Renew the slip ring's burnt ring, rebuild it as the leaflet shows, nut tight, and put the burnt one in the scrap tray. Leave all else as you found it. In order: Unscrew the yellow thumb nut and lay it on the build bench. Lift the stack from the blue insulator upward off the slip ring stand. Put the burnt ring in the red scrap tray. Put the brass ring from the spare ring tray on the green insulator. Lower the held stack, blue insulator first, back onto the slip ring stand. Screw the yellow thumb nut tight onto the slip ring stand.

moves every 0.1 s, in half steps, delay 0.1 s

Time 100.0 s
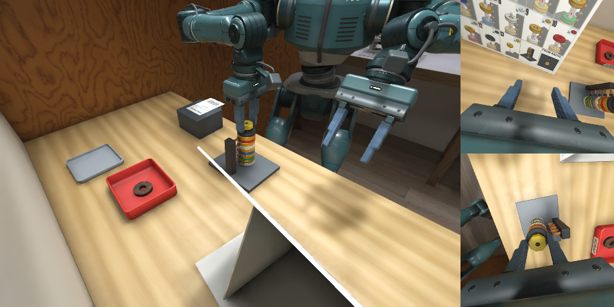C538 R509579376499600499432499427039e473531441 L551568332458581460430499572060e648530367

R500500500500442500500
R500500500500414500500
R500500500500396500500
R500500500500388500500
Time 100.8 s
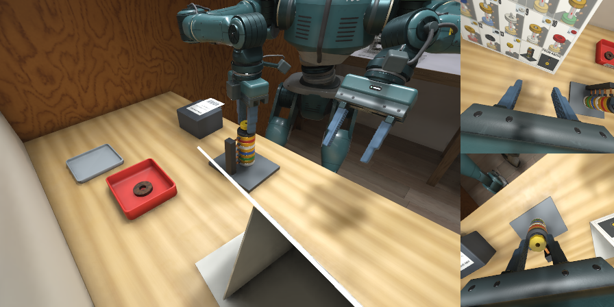C538 R509579376501600499552499414039e473531441 L551568332458581460430499572060e648530367

R500500500500384500500
R500500500500384500500
R500500500500386500500
R500500500500386500500
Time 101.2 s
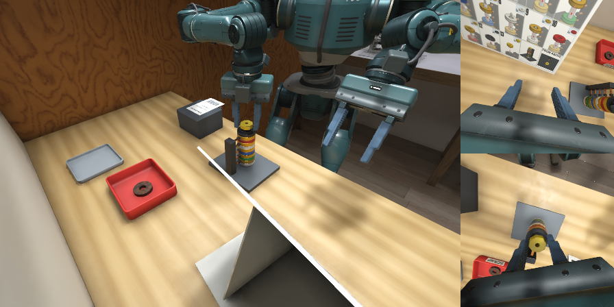C538 R509579376501600500598499481039e473531441 L551568332458581460430499572060e648530367

R498500499500384500500
R498500499500384500500
R500500500500384500500e497490500
R502500501500384500500
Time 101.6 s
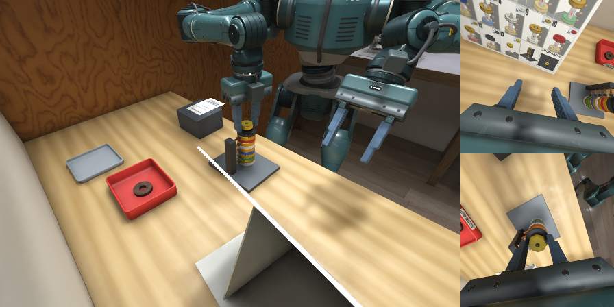C538 R509579375500600501574499567039e473530441 L551568332458581460430499572060e648530367

R500498500500386500500
R501498498498386499500
R498500499500386500500
R498500499500384500500
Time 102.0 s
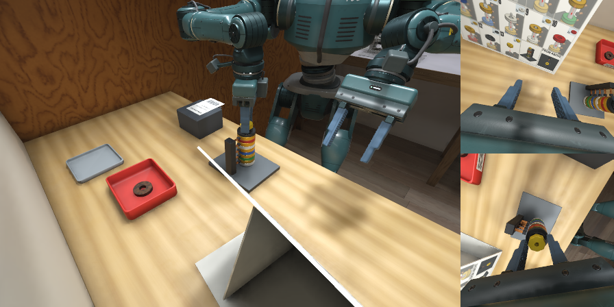C538 R509579375500600500511500599039e473529441 L551568332458581460430499572060e648529367

R500500500500384500500
R500500500500384500500
R500500500500384500500
R500500500502384501500
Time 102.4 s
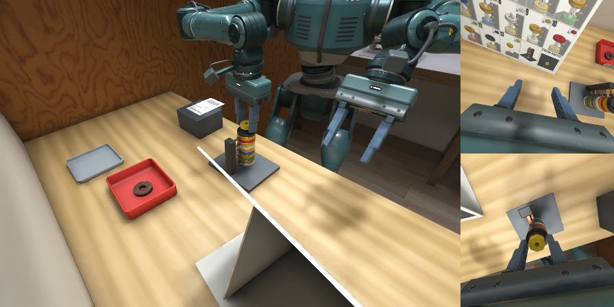C538 R509579376499600500426500567039e472530442 L551568332458581460430499572060e648529367

R500500500502388501500
R500500500500402500500
R500500500500424500500
R500500500500456500500
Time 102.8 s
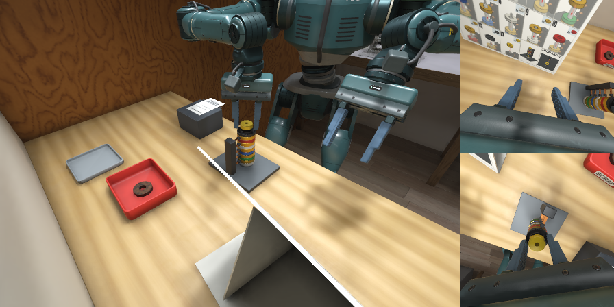C538 R509579376499600500400499504039e473530441 L551568332458581460430499572060e648529367

hold
R500500500500498500500
R500500500500500500461
hold
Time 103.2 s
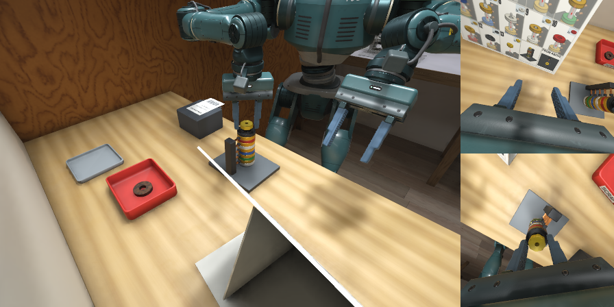C538 R509579376499600500400499497036e473530441 L551568332458581460430499572060e648529367

hold
hold
R500500500500506500500
R500500500500528500500
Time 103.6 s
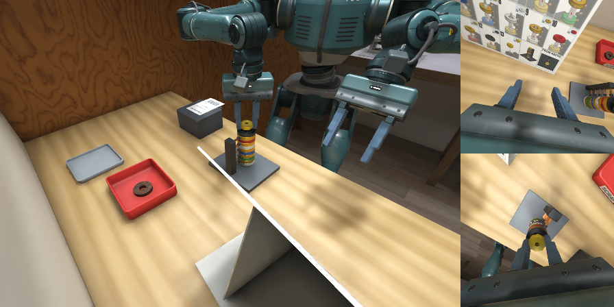C538 R509579376499600500400499497029e473530441 L551568332458581460430499572060e648529367

R500502500500558500500
R500502500500586500500
R497500500500604500500
R497500500500614500500
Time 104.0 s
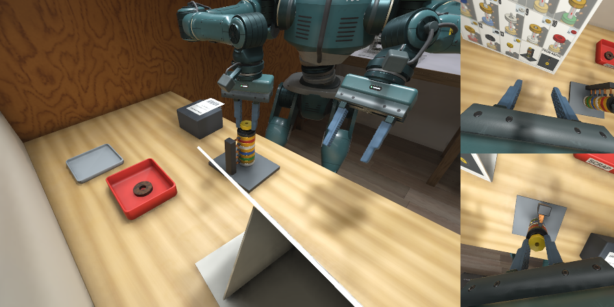C538 R509579376499600500409499542029e473530441 L551568332458581460430499572060e648529367

R497500500500616500500
R497500500500616500500
R497500500500616500500
R499500502500616500500
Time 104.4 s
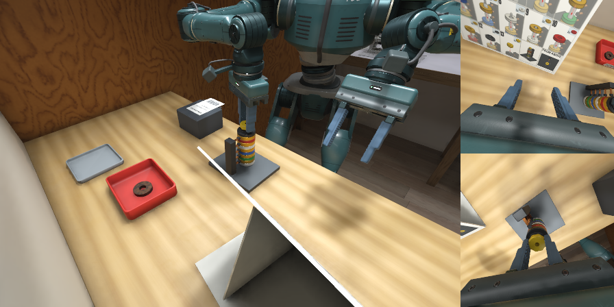C538 R509579375500600501470499595029e473530441 L551568332458581460430499572060e648530367

R499500502500616500500e497492500
R499502502500616500500
R499502502500616500500
R499502502500614500500
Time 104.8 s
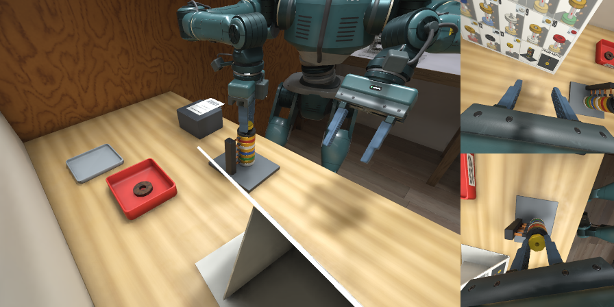C538 R509579375501600501559499581029e473530441 L551568332458581460430499572060e648529367

R499502502500614500500
R499500502500616500500
R499500502500616500500
R499500502500616500500
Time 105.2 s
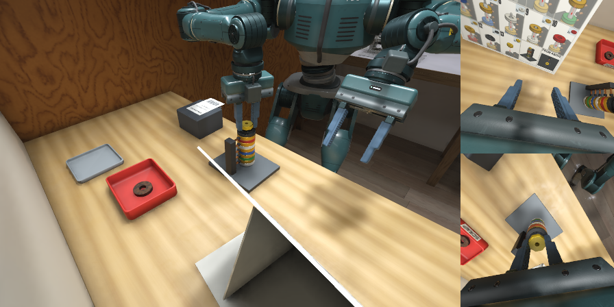C538 R509579375501600500598499522029e473530441 L551568332458581460430499572060e648529367

R499500502500616500500
R500500503500616500500
R500500503500616500500
R500502503500616500500
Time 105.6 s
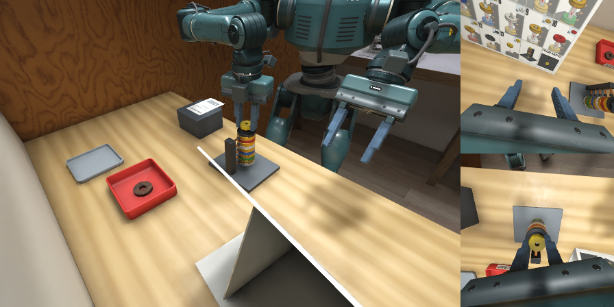C538 R508579375501600499582499442029e473530441 L551568332458581460430499572060e648529367

R500502503500614500500
R500502503500614500500
R500502503500616500500
R502502501500616500500
